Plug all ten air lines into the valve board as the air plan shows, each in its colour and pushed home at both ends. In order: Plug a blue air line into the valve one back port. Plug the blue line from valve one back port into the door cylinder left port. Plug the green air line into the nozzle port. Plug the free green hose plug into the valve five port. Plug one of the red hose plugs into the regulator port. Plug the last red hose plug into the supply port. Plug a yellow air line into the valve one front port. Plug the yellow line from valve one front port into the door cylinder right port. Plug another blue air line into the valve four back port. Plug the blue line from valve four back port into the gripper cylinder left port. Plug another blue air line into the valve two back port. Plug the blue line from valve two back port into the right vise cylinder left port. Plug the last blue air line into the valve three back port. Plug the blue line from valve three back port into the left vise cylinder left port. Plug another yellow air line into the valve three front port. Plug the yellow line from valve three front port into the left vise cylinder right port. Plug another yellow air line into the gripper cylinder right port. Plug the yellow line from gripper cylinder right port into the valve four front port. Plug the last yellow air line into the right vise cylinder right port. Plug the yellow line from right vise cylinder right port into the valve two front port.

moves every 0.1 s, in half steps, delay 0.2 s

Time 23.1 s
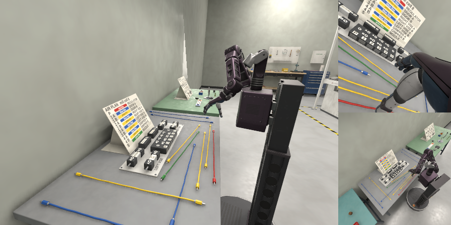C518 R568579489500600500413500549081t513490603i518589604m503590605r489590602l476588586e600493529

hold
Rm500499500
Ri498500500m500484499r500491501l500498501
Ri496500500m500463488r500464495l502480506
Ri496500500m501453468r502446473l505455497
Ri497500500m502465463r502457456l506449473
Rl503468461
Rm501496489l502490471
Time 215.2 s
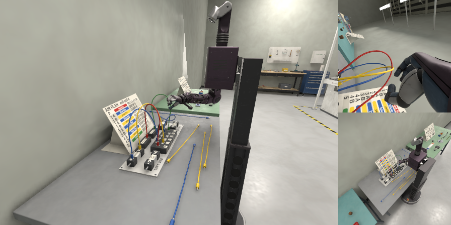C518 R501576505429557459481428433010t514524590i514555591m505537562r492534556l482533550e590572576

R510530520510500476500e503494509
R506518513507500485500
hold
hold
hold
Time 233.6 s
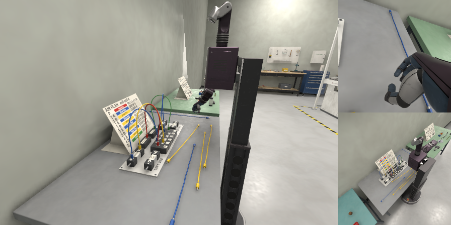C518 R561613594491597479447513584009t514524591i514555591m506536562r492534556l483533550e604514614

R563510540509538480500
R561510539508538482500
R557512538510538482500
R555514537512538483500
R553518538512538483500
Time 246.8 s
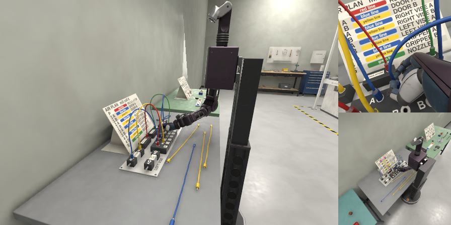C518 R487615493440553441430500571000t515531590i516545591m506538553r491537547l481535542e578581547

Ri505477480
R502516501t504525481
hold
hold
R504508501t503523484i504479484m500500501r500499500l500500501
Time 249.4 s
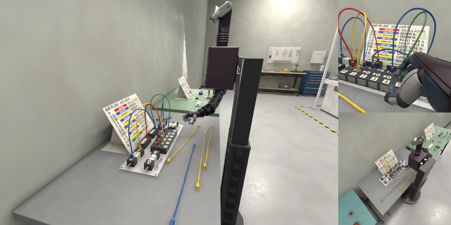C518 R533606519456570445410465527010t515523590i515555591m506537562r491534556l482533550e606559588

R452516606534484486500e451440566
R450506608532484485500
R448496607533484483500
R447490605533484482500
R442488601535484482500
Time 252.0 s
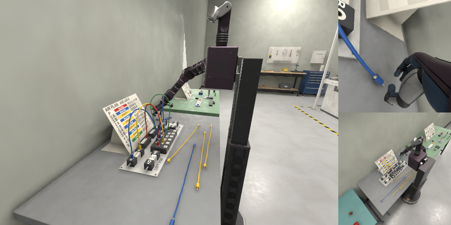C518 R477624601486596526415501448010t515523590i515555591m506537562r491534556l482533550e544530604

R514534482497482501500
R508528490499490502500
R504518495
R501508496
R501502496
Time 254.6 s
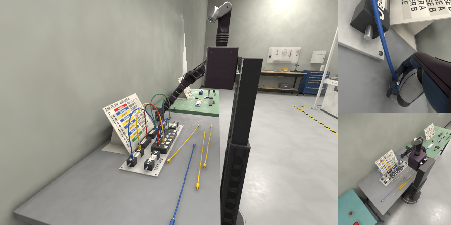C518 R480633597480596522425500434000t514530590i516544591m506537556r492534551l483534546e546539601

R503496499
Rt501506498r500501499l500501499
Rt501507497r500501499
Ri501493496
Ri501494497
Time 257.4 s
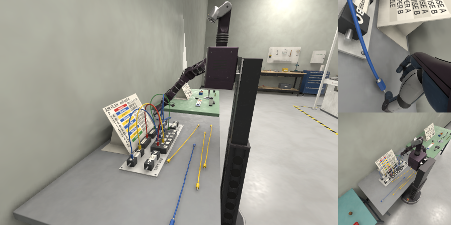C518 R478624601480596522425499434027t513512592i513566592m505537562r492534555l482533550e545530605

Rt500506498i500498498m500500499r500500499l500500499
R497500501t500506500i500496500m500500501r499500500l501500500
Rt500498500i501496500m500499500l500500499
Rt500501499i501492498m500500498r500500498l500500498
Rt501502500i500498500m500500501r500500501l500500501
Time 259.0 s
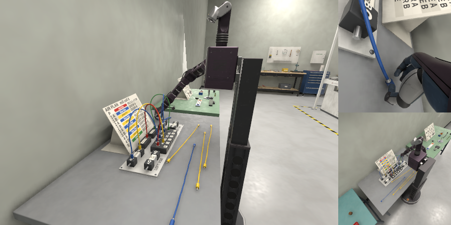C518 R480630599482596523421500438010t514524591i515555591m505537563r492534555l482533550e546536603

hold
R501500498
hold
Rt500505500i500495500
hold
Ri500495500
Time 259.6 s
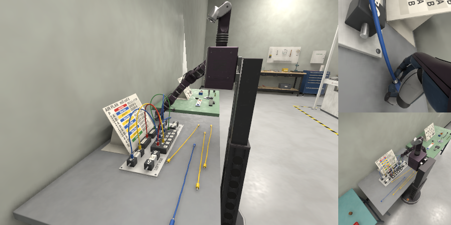C518 R480633599482596523421500439010t514523591i515555591m505537563r492534555l482533550e546539601

Ri500495500
Ri500495500
Rt500496500i500495500
Ri501495500
Rt500501499i500499499
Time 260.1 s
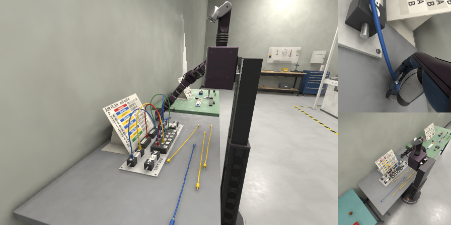C518 R480633599482596523421500439001t514528591i515548592m505536563r492534555l482533550e546538601

Rt501506498i501497498m500500498r500500499l500500499
Rt501507498m500500497r500500497l501500498
Ri501497498
Rt500505498i500496498m500500497l501501498
Rm500500497r500500498l501500498
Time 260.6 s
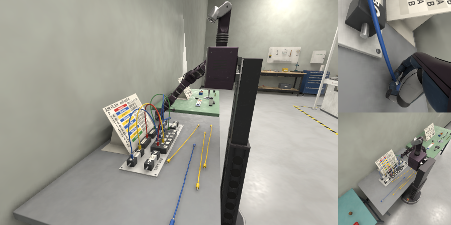C518 R480633599482596523421500439000t515528590i516545591m505536561r492534554l482533549e546538602

Rr500500498l500500498
Rt501505498i501495498m500500497r500500498l500500498
Rt501507497i501494497r500500498l500500498
R501494498t501512495i502490494m500500498r500501498l500501498
R501488496t502515492i503487491m500501498
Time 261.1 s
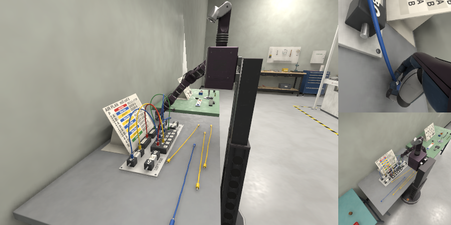C518 R480633599482596523421500439000t514529590i516545591m505537557r492534551l482533546e546538601

R506476496498502499500r500501498l500501499
R511464491496504501500m500501498l500501499
R525452483487510500500r500501499
R538444473481516500500r500501499l500501499
R549442466473520499500t502515492i503486491
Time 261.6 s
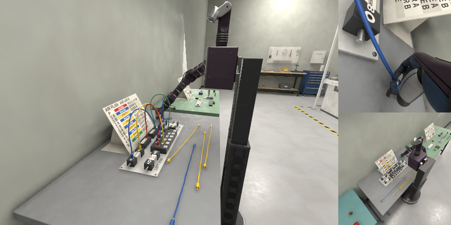C518 R481629598483596522420500440000t515530589i516545591m505538554r492535548l482534544e548535604

R553444461468522500500t503517490i504484489r499501499
R552450458466524499500t503519488i504482487
R548454457467526498500t503521486i504481485
R542462457467524498500t504522485i505480484
R535468457467524498500
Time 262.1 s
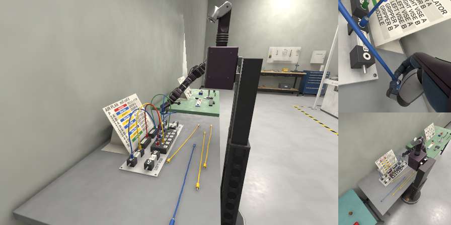C518 R492616590485599504411488456000t515531589i516544591m505538553r491536547l482535543e563527613

R530472459466524499500
R528474461466524499500t503520487i504481486
R527478463467524498500t503518489i504483488
R525480462467524498500t502514493i503486492m500500499r500501499l500500499
R522484465468524500500t501510496i502490495
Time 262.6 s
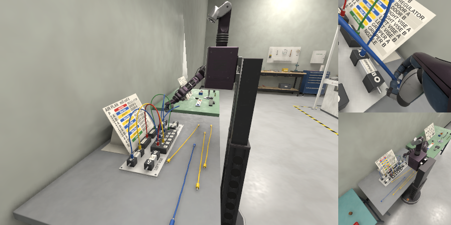C518 R501608579485597480404481479000t515531589i516544590m505538553r491536547l482535543e577529614

R519486468468524500500
R518490470466524499500t501511494i502489493
R516492471467524498500t502512494l501500501
R516496470467524498500i503488493m500500501
R516498470467524498500t502513493r500500501
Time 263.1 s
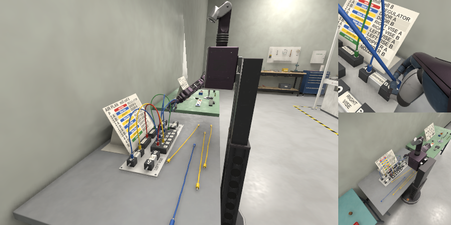C518 R506604571480588457402480505000t514530590i516545591m505538552r491537546l481535542e589534611

R519500466466524499500i502488492
R520502465466524499500t502514493i503487492
R521504463466524499500
R519506462467524498500t502515492i503486491
R519508462469522498500
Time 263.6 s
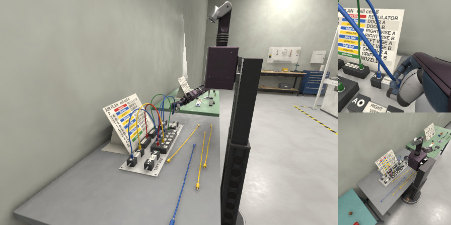C518 R510603563471574439405487530000t514530590i516545591m505538553r491537547l482535543e600543604

R519508462471520499500t502516491i503486490
R516506470475518498500i503485490
R511504478484512499500
R506502487492506499500t502517490i503484489
R500502494
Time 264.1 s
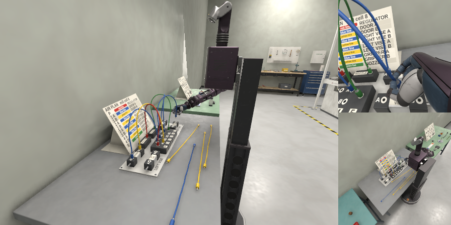C518 R515604554459557429412498548000t514530590i516545591m505538553r491537547l482535543e611552592

Rt503518490
Rt503518489i504483488
hold
Rt503519488i504483487
Ri504482487
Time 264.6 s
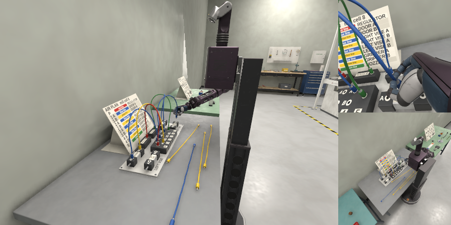C518 R516604553458555428414500551000t514531590i516545591m505538553r491537547l482535543e613554590

R497500497
Rt503520487i504482486
Ri504481486
hold
Rt503521487i504481485
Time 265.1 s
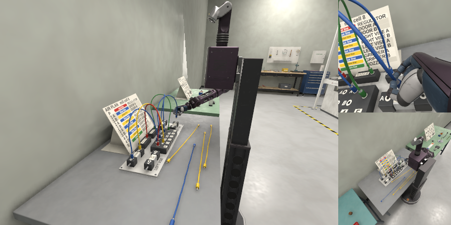C518 R516604553458555428414500551000t515531590i516545591m505538553r491537547l482535543e612554590

hold
R496504492
R491510482
R482518465
R475526449
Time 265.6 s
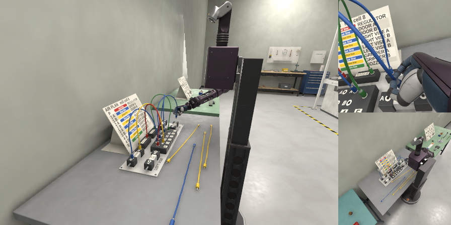C518 R515604552458555428414500551000t514531589i516545591m505538553r491537547l482535543e612554590

R472532444
R476532450
R484528465500502500500
R491518482
R497510495
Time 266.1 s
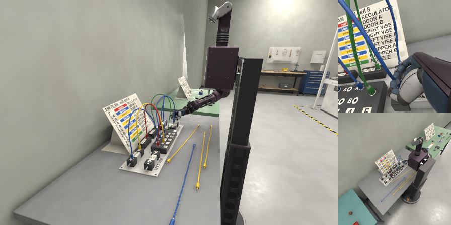C518 R510611542458555428414500551000t514531589i516545591m505538553r491537547l482535543e608563581

hold
hold
R499500497
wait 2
R499502497
R501504498
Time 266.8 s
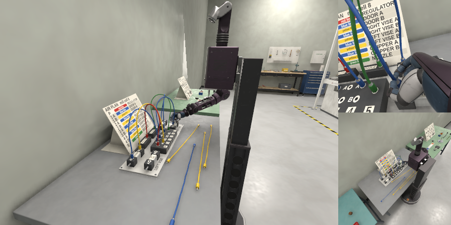C518 R509613540457554428414500551000t514531589i516545591m505538553r491537547l482535543e607566578

R501508498
R499508497
R499508497
R498504499
R499502504
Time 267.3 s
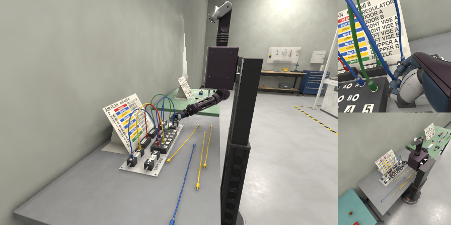C518 R510614540457554428414500551000t514531589i516545591m505538553r491537547l482535543e607566577

R497502509
R496502511t504522486i505480484
R496502511t504522485i505479483
R497504508501498498500
R497506503
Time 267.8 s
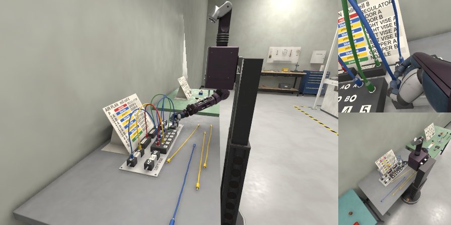C518 R509615541457554428414500551000t515531589i516544591m505538553r491537547l482535543e607566579

R497508501
R498506499500500500500
hold
hold
hold
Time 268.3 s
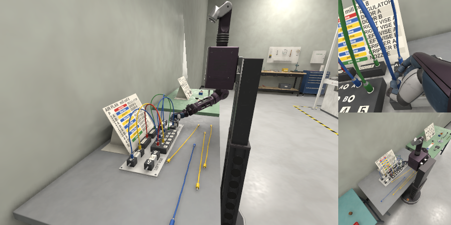C518 R509615542458554427414500550000t515531589i516544590m505538553r491537547l482535543e606565580

R502506501t504524483i505478482
R502510501
R502516501i505478481
R500520500t504524483
R500522500
R500524500
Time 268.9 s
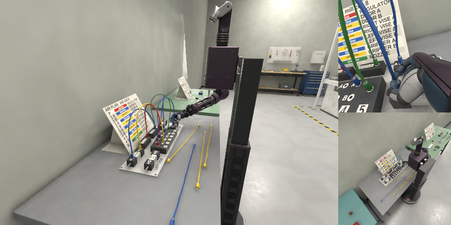C518 R510616542457554427414500550000t515531589i516544590m505538553r491537547l482535543e606565580

Ri505478483
hold
R502514501
hold
hold
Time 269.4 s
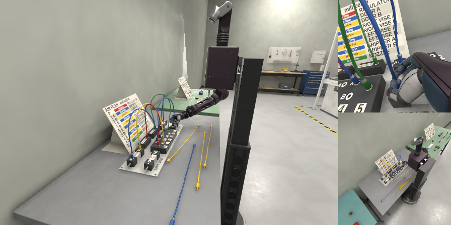C518 R509618542457554427414499550000t515532588i516544589m505538553r491537547l482535543e605566579

R502510501t503521487i504480486m500500501r500499500
R502504501t501511495i501491495m500499504r500498502l500500502
R502502501t500497501i499505501m500498507r500498506l500498503
R500498500t499492503i498510502m500500505r500498507l500498504
R500498500t499491502i497511501m500500505
R500498500i497509501m500500504
R503494503t500498500i499503500r500500501l500500501
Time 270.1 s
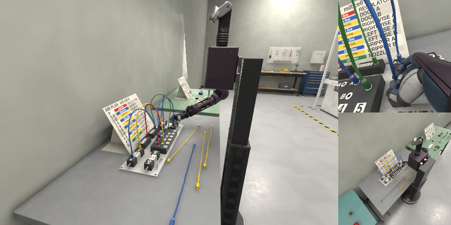C518 R510618542458555428414500550001t515529589i516549591m505536559r491534552l482534546e606566579

R507486511i500499500r500500501l500500501
R520474521t500501500l500500501
R536464531l501500501
R553456536l501500501
R565452538
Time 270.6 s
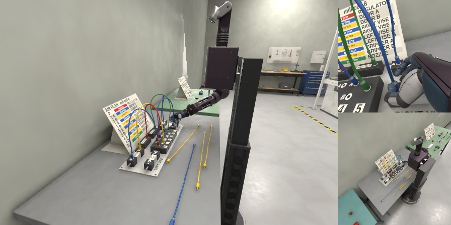C518 R512615545458555428414500551010t514523591i514556591m505536563r491534555l481533548e608563582

R570452536l500500501
R569454533
R553464526
R536474518
R516488508
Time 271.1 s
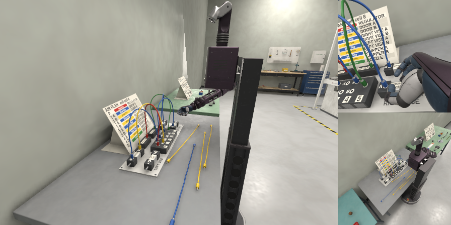C518 R527604554458555428414500551009t514524591i514555591m505536563r491534556l482533549e622548589

R506496502
hold
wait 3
R498500499
hold
hold
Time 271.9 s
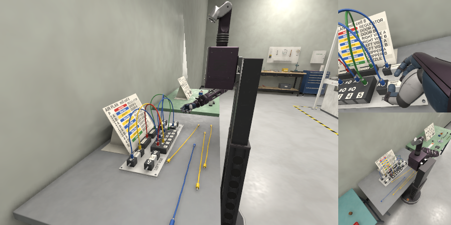C518 R532600557458554428414500551009t514524591i514555591m505536563r491534556l482533549e625542590

R498502499 B499502503
B496507511
B492514523
B487521536
B483527547
B479533557
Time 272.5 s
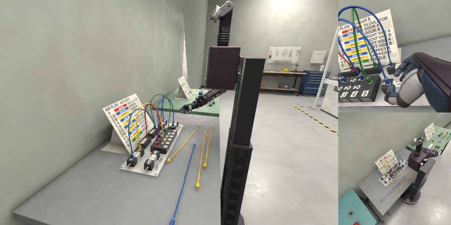C518 R530601551461554426411500546009t514524591i514555591m505536563r491534556l482533549e623543588

B476538565
B474541571
B472544575
B471545578
B470546579
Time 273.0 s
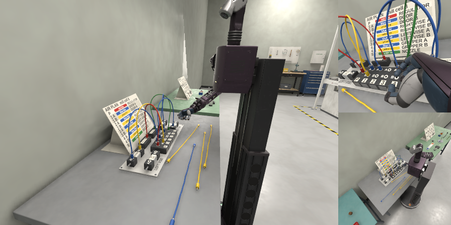C518 R527600514479554419403500525009t514524591i514555591m505536563r491534556l482533549e609543574

B471544577
B473542573
B475539568
B478535561
B482529550
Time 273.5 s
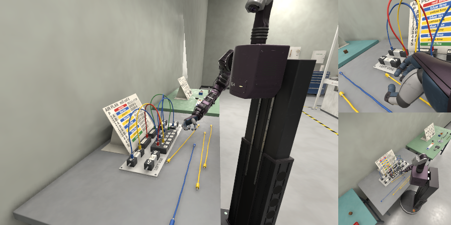C518 R534600471503555416400500497009t514524591i514555591m505536563r491534556l482533549e596542552

B486524540
B490517529
B494509516
hold
hold
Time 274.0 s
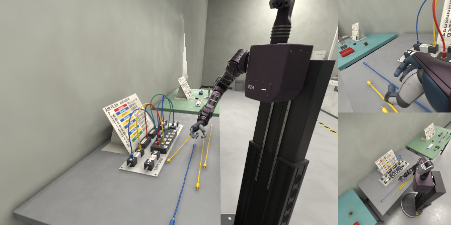C518 R543600449516555418402500481009t514524591i514555591m505536563r491534556l482533549e591542536

hold
hold
hold
hold
hold
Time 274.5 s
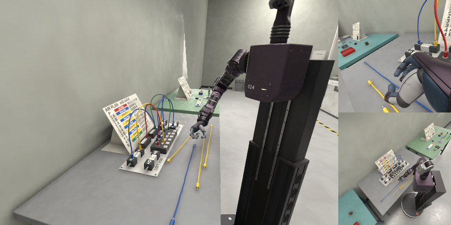C518 R543601449516554418402500481009t514524591i514555591m505536563r491534556l482533549e591542535

hold
R499500497
R501498492501496504500
R500496481498490512500
R502494469498480520500
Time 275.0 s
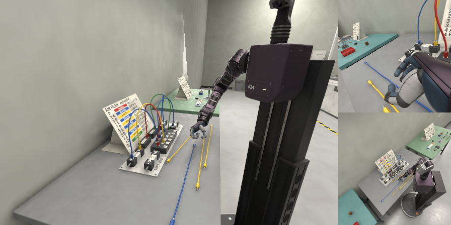C518 R543600449516554418402500481009t514524591i514555591m505536563r491534556l482533549e591542535

R506494458496470530500
R511492449496460539500
R517492442494452549500e453522482
R528494442495442555500e446522478
R539500445495432559500e439520476
